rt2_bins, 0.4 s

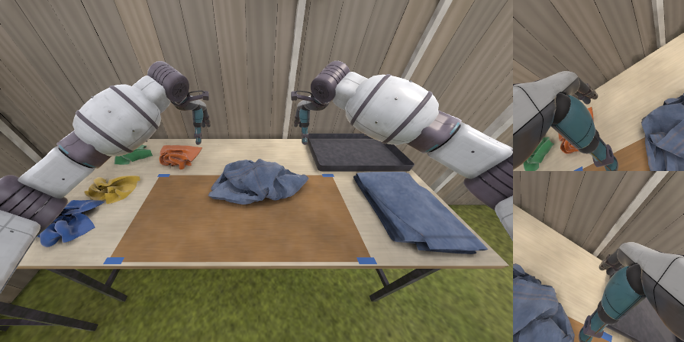R 867 -191 1054, 0 0 -100, 100 0 0, 119, tips 21 -14 152, 30 130 154, 6 130 155. L 866 228 1055, 0 0 -100, -100 1 0, 119, tips 21 14 152, 30 -130 154, 6 -130 154. Base. Head 0 42. Camera 212 0 1416, 74 0 -67, 0 -100 0

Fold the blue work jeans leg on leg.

0 164 124 113 127 128 171 0 128 128 128 128 128 128 128 128 128 138 126 112 129 128 94 0 128 128 128 128 128 128 128 128 128 128 128 128 128 128
